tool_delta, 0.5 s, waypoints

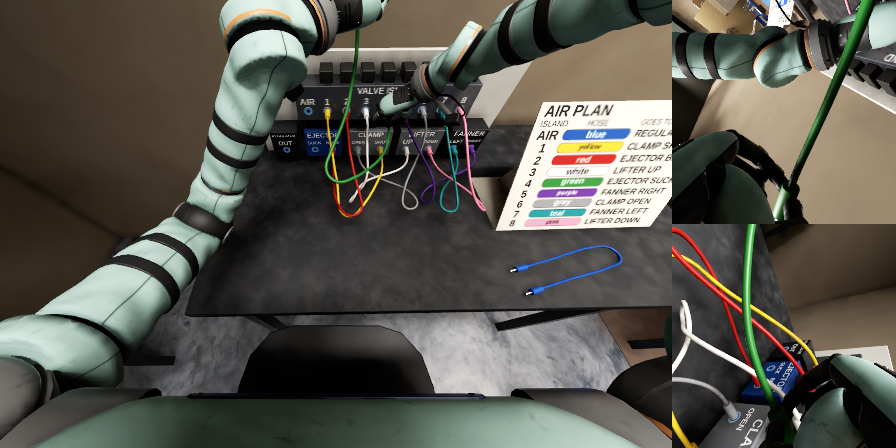R 124 333 491, 5 89 46, -100 5 2, 2, tips 16 28 90, 16 48 91, 6 38 53. L 31 92 451, 4 -9 100, -99 10 5, 3, tips 16 -27 90, 16 -48 91, 5 -38 52. Base. Head 0 52. Camera 522, 0 85 53, 100 0 0

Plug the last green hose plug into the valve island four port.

R496501507500501500498t501516491i503485490m500500500 L505501508500501500497t501493498i501506497m500500500
